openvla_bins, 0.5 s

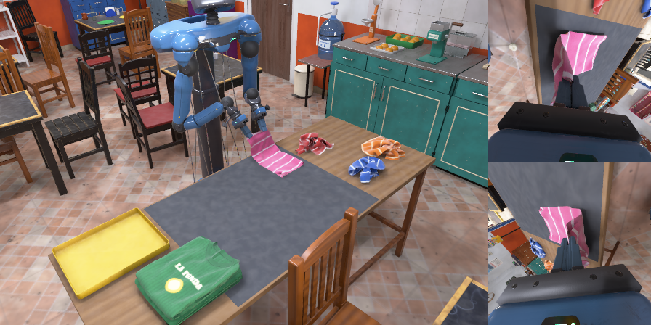R 31 -151 2093, 56 82 10, -47 22 85, 2. L 115 -191 2152, 30 95 -8, 47 -22 -86, 6. Base. Camera 1981, -3 -83 -56

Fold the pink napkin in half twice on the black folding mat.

126 136 138 125 130 126 0 126 136 138 124 130 124 0 128 128 128
